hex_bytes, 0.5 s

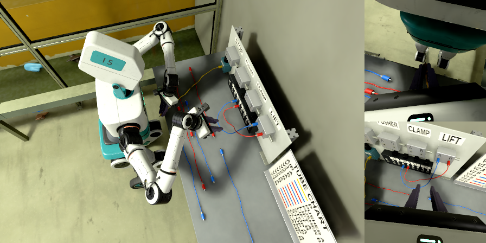R 130 1008 474, 61 75 26, 39 0 -92, 34. L -161 1234 667, -29 93 -23, -61 0 79, 14. Base. Camera 2109, -3 90 44, 100 3 0

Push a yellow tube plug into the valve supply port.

800800800800800800BC86D27806349B789542CFFF800800800
